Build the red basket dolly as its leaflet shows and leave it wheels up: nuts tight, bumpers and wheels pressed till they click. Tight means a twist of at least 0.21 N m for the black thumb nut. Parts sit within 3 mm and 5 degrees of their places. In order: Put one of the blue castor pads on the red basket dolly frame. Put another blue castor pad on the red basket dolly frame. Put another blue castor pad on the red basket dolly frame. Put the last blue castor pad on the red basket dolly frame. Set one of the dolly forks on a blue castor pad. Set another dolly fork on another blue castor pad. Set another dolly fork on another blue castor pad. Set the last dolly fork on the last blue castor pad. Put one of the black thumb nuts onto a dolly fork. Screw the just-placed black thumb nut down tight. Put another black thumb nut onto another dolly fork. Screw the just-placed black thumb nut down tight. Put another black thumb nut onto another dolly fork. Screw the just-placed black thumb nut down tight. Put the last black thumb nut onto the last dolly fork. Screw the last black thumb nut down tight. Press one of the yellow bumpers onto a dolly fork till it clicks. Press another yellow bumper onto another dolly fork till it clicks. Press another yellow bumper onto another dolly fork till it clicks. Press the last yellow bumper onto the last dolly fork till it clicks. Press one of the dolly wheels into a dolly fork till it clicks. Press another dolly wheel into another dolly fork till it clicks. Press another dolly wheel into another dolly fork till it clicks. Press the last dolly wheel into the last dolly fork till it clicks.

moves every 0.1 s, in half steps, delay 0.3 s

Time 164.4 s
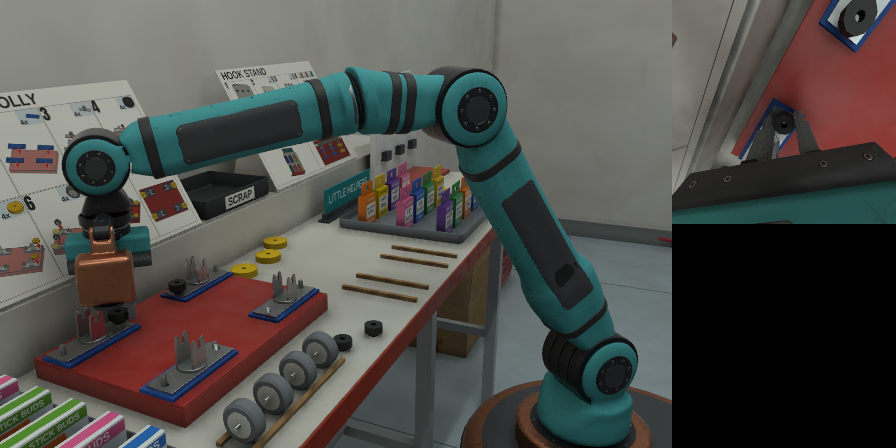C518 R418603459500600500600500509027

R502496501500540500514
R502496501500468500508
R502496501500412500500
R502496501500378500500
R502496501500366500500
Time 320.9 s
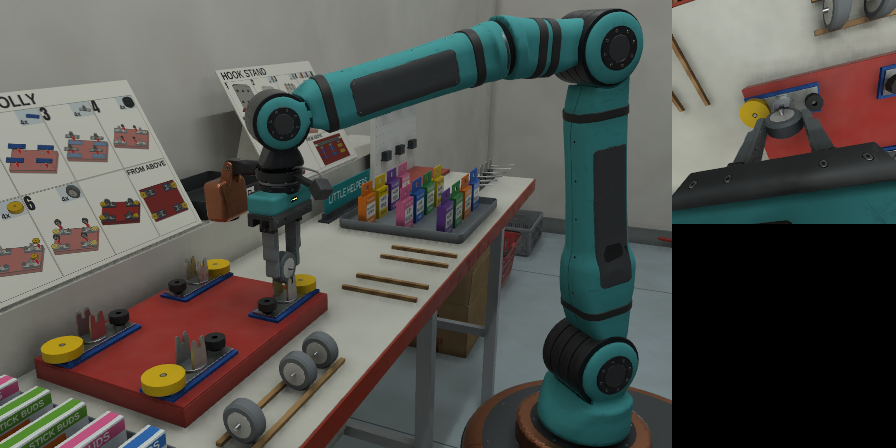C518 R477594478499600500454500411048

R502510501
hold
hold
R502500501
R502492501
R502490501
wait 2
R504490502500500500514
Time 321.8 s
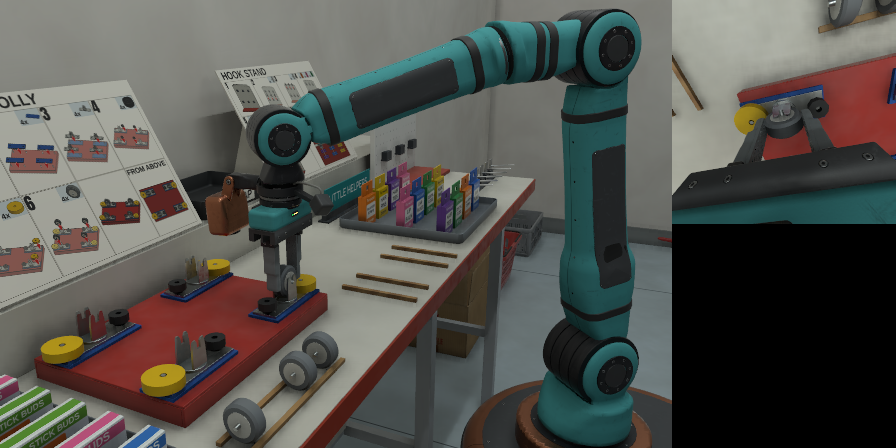C518 R477598478500600500454500411048

hold
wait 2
R502494501
R502474501
R502446501500502500500
R502414501499514502500
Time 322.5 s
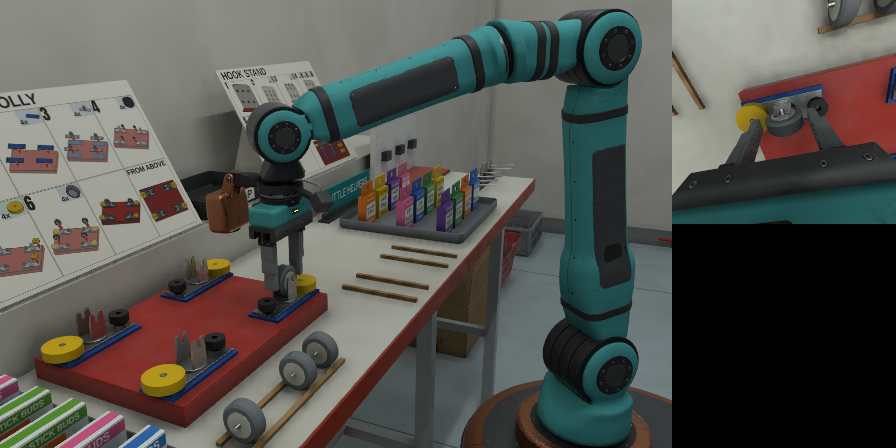C518 R478597478500600500454500411062

R503396499500528500500
R501394492500540500500
R500404485500544500500
R499422471500546500500
R500440461500546500500
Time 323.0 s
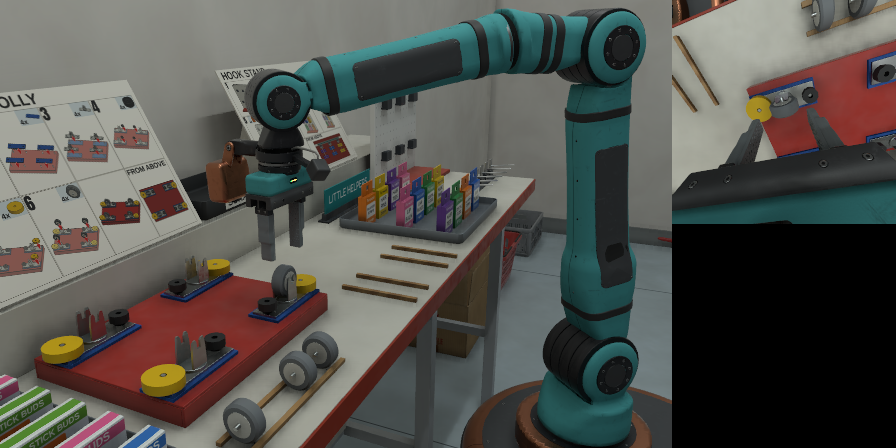C518 R478580478499600500442500418062

R499460447500546500500
R497476437500546500500
R497490427500546500500
R496502420498546499500
R496516411498544499500
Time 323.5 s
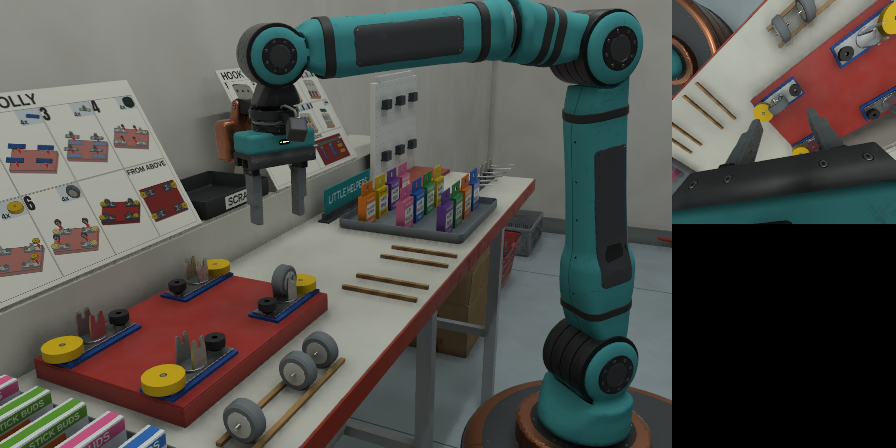C518 R477568468499600501418500443062

R494528404498544499500
R495536397500544500500
R493542392500546500500
R495544393499546502500
R493546392497546501500
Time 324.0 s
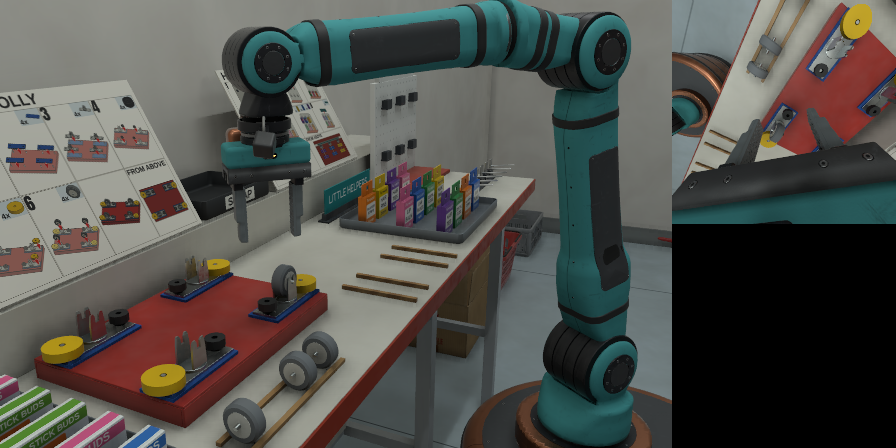C518 R475573446500600501403500477062

R495544393497546501500
R493544392498544499500
R495544391498544499500
R495546393498544499500
R494548399500546500500
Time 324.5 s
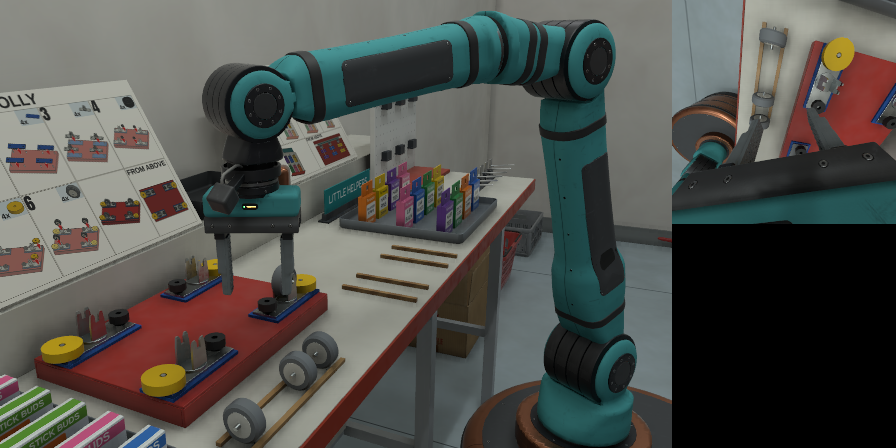C518 R473582425499600501400499509062

R496552411500544500500
R497548437500536500500
R500542465497526501500
R501526487
hold
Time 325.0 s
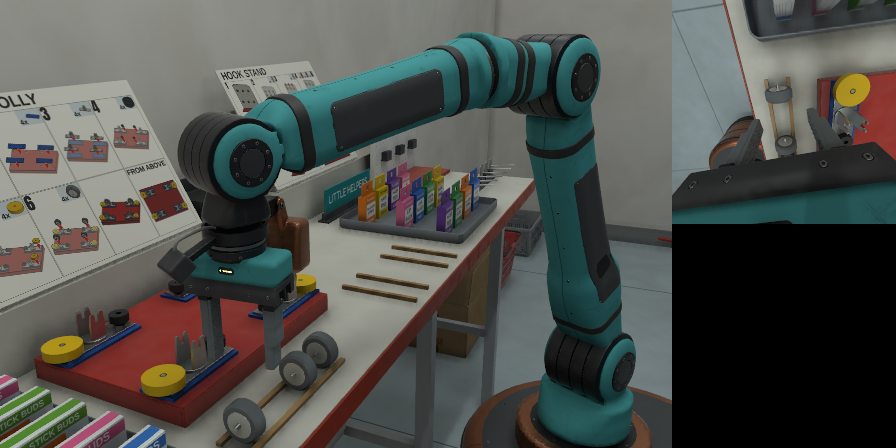C518 R472594404500600501409500541062

hold
R503496499500500500500
hold
hold
R502514501
R501532503498500499500
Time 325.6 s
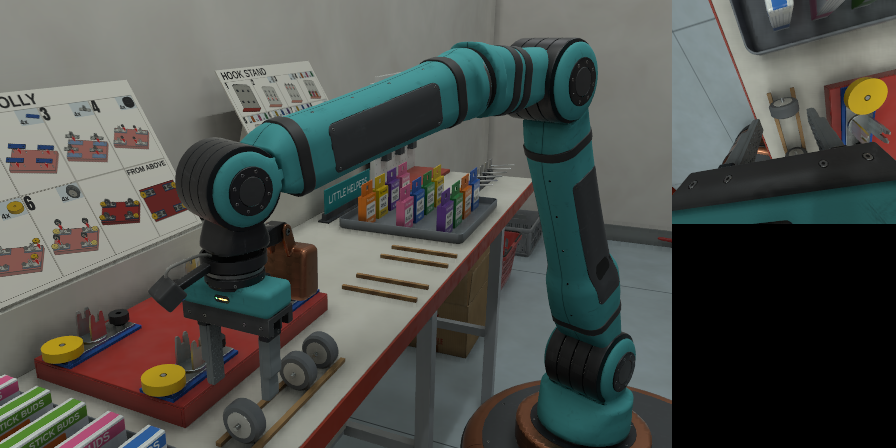C518 R472597402500600500411500546062

R499548502
R502552501
R502544501
R504532502
R502516501
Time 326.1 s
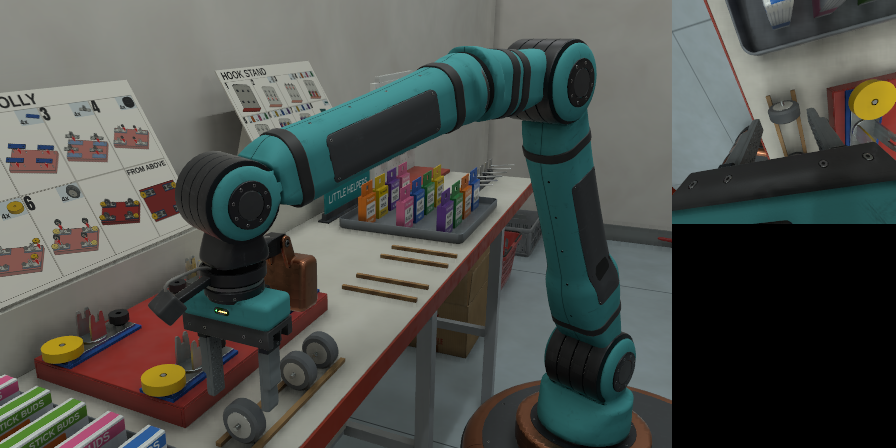C518 R471605402500600500411501546062

hold
hold
R502498501500500500474
hold
hold
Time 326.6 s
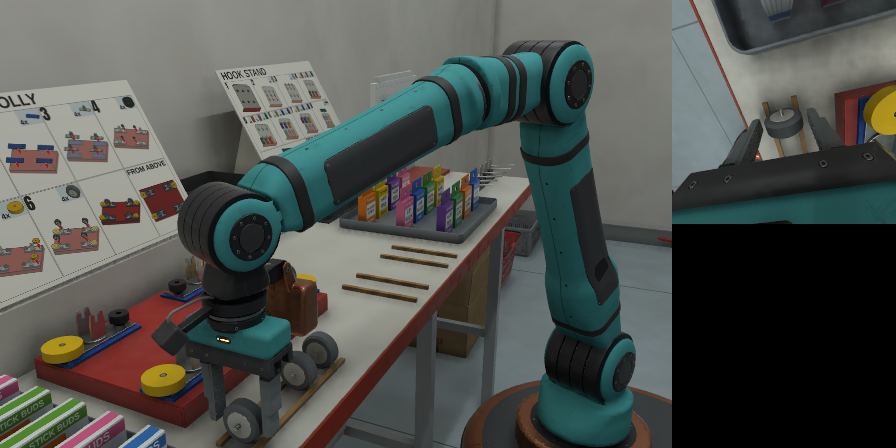C518 R471609402500600500411501546062

hold
hold
hold
hold
hold
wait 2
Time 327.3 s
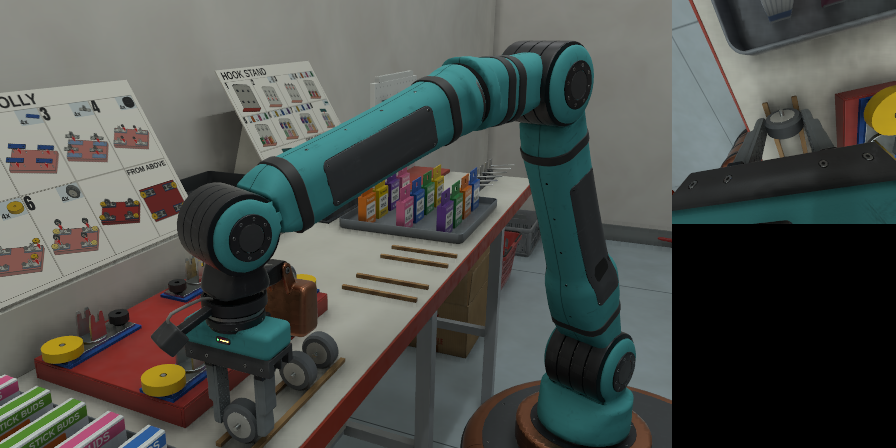C518 R471609402501600500411501546048

R502478501499498502500
R502460501499494502500
R503440503500482500500
R500434504500470500500
R499434506500464500500
R497438507500462500500
R496450509500470500500
R496462509500476500500
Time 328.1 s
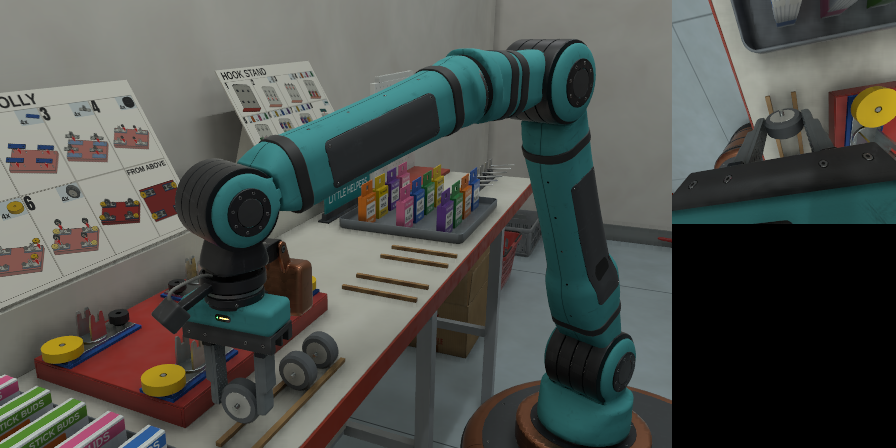C518 R471599403500600500406501533048

R498478505
hold
hold
hold
R500486504500492500500
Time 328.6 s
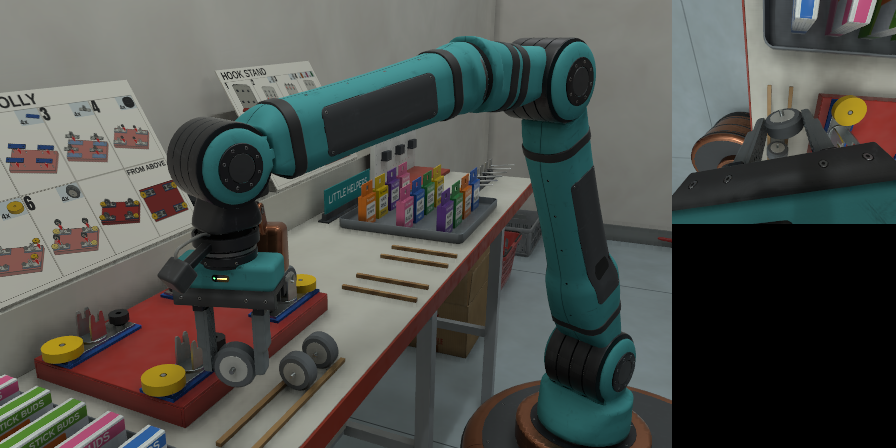C518 R470592404501600500401501517048

R496472509500482500500
R490456518499468502500
R484448526499460502500
R477444532499456502500
R473444536502454501500
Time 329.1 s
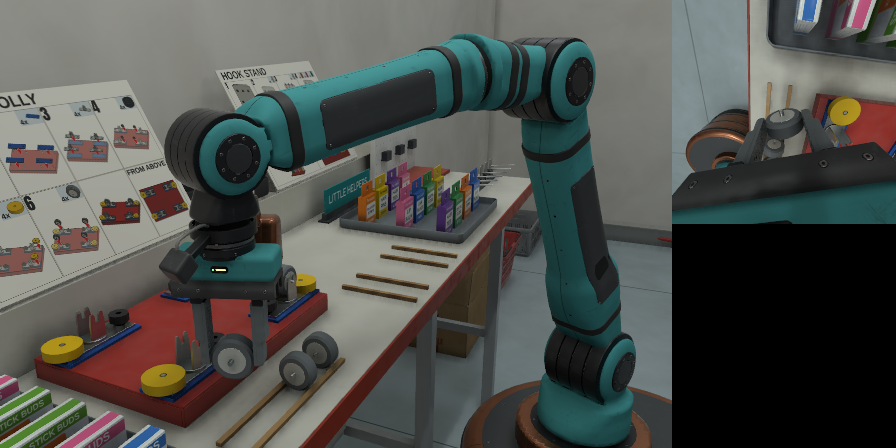C518 R469588405501600500400501508048

R469450541502454501500
R466454546502454501500
R466460548500454500500
R463468549500454500500
R466480546500454500500
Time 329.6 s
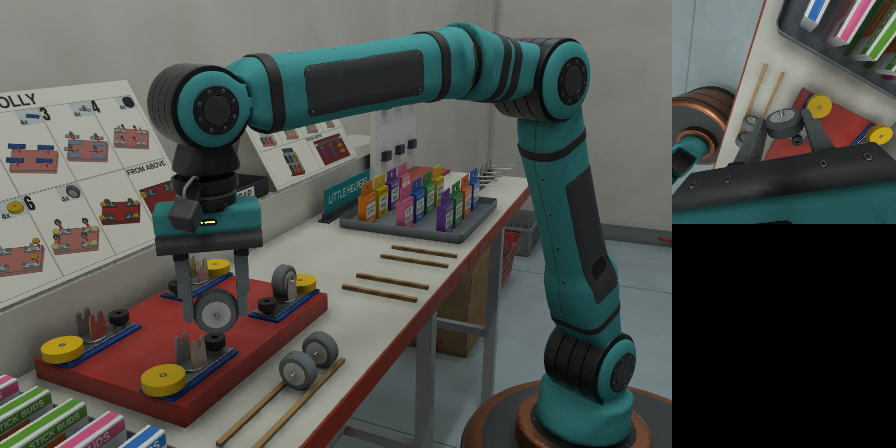C518 R462577414500600500404500470048

R471492542500454500500
R475502537499454502500
R478512530499454502500
R482524525499454502500
R487536520500454500500
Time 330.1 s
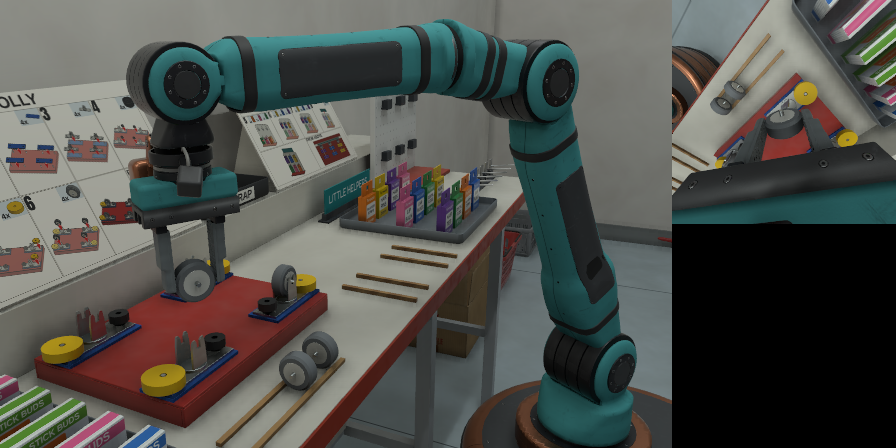C518 R455574423501600500421500439048

R491546516500456500500
R495550511500458500500
R499546508500464500500
R500536504499472502500
R501520503
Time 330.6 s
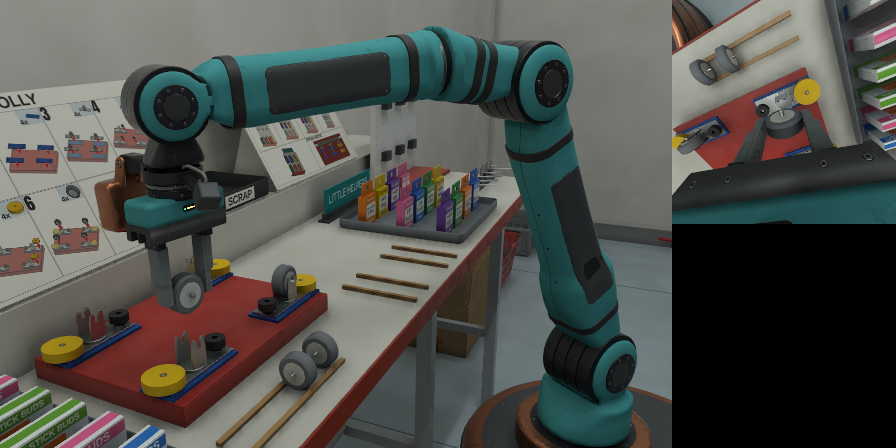C518 R452582427501600500443500418048

hold
hold
hold
R504498502502500501500
R504500502
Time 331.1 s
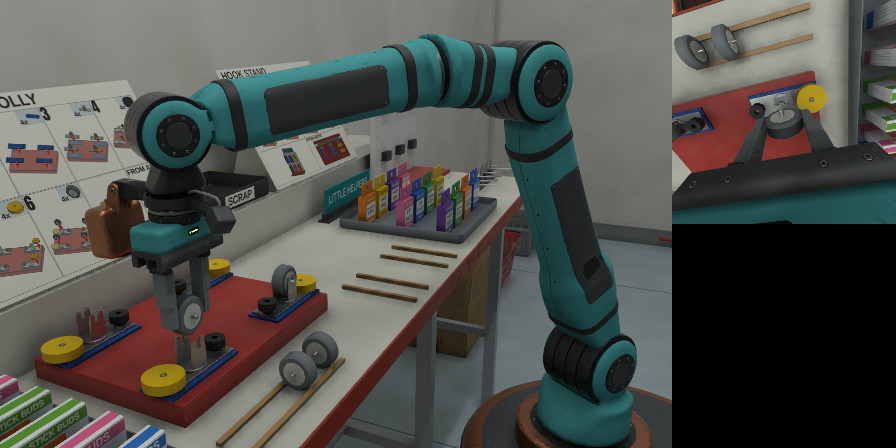C518 R451588427500600500453500411048

R504510502
R504520502
R502532501
R502538501
R502538501
R504532502
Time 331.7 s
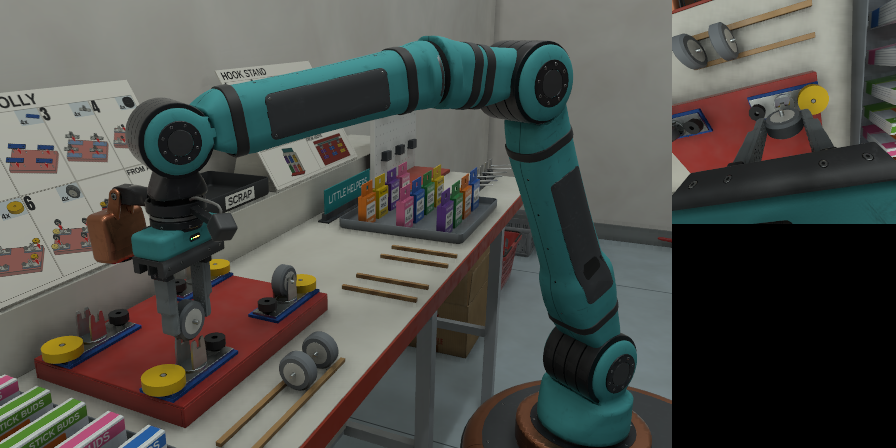C518 R451592427500600500454500411048

R504526500
R503518499
R502510501
hold
hold
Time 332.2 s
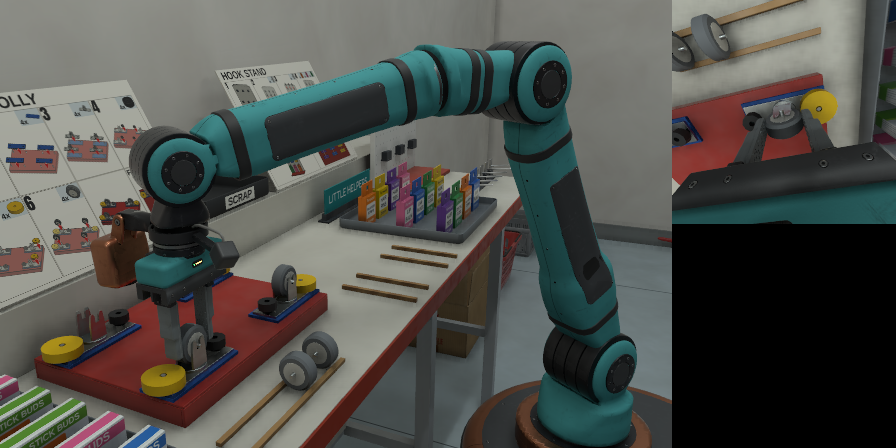C518 R452598427500600500454500411048

R502500501
R502492501
R502490501
hold
hold
R502490501500500500514
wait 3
R502494501
R502474501
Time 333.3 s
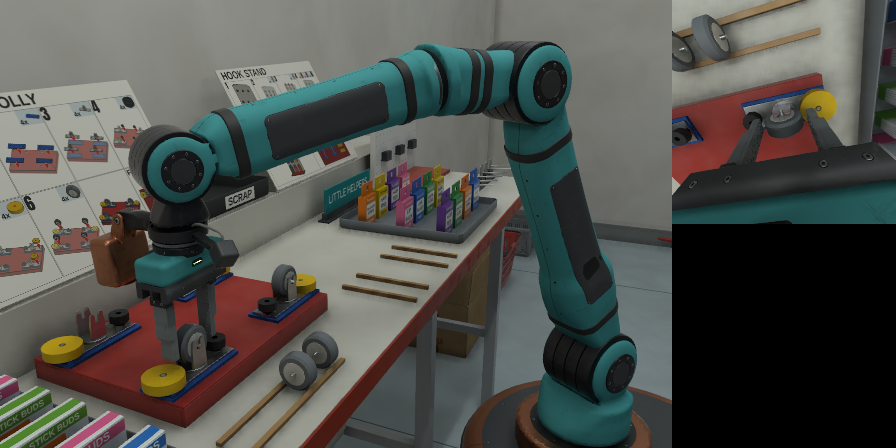C518 R451597427500600500454500411062

R502448501500496500500
R504422502500484500500
R504408502500472500500
R506404501499462502500
R510408502499456502500
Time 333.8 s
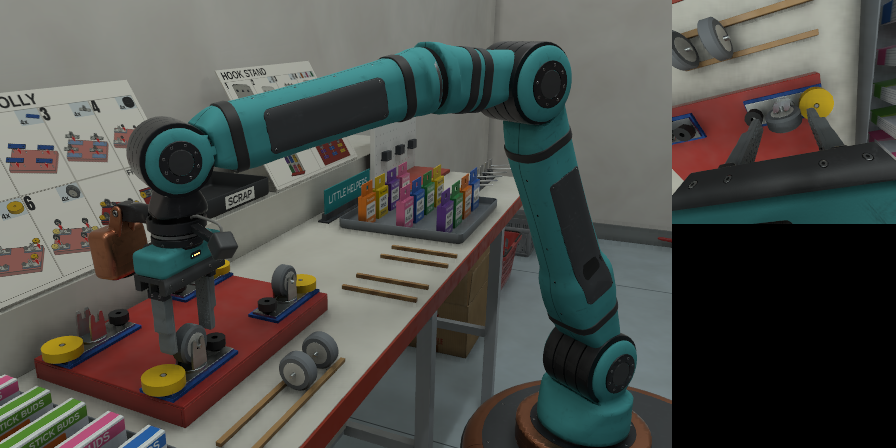C518 R451590427500600501456501410062

R517420505500454500500
R524432510500454500500
R532446512500454500500
R539456515500454500500
R549470517500454500500
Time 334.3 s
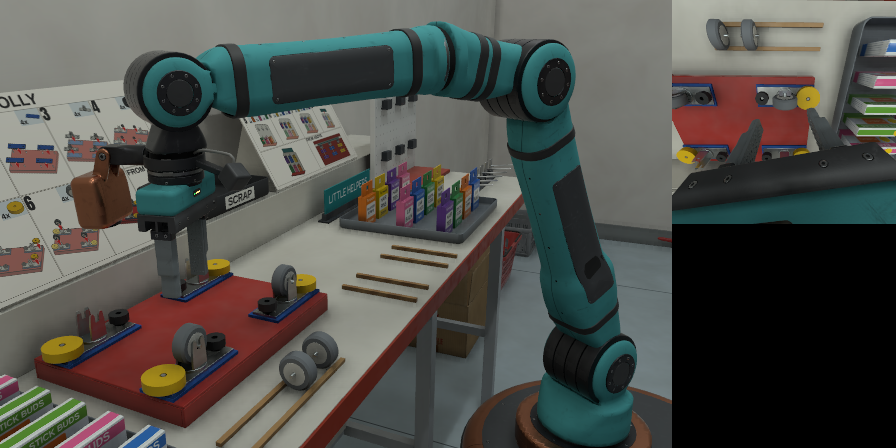C518 R453572428500600500486500401062

R557484520500456500500
R564496524500456500500
R570506524500454500500
R576516527500454500500
R581526529500454500500
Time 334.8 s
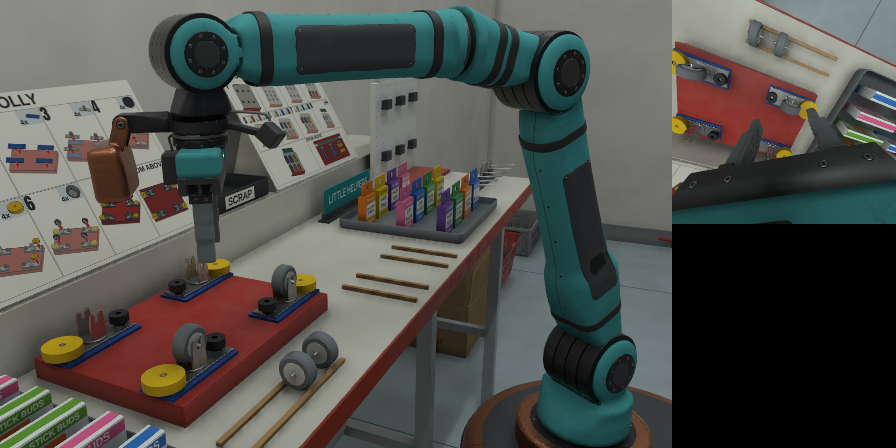C518 R464567432499600500521500402062

R580536531500456500500
R575542529500456500500
R568548525500454500500
R560554522500454500500
R553560519500454500500
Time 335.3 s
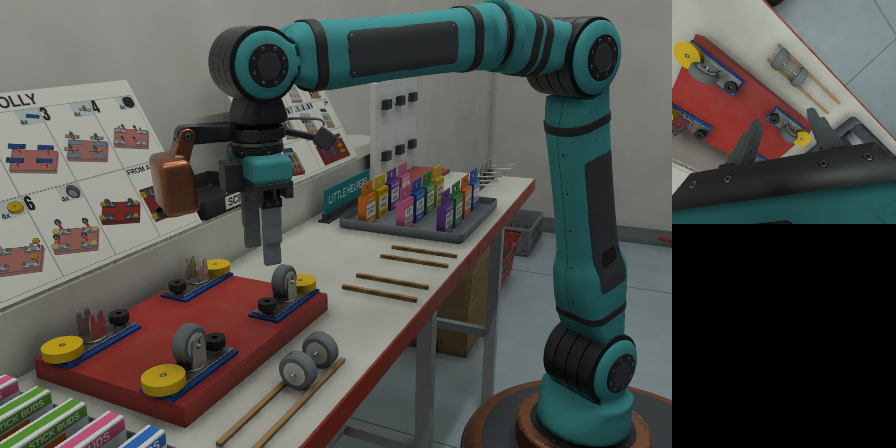C518 R478572437499600500550501413062

R544566515500456500500
R534572513500456500500
R525574509500458500500
R516564507500464500500
R510548502500474500500
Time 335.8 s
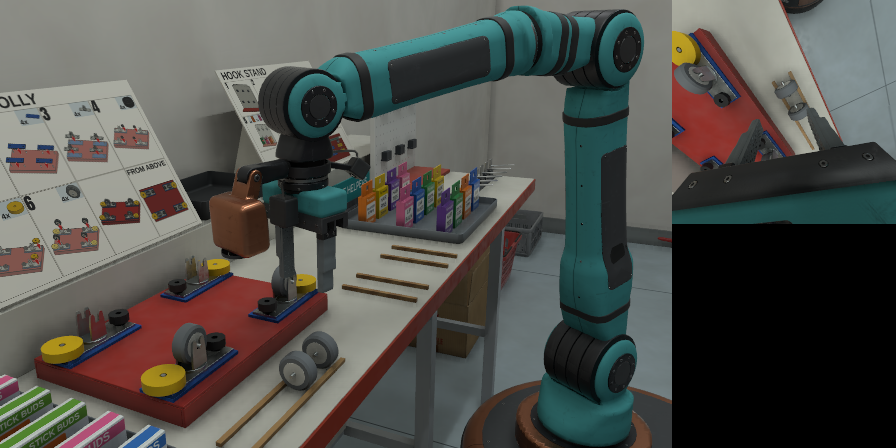C518 R490585441499600500576501436062

R505526502500484500500
hold
hold
R502498501
hold
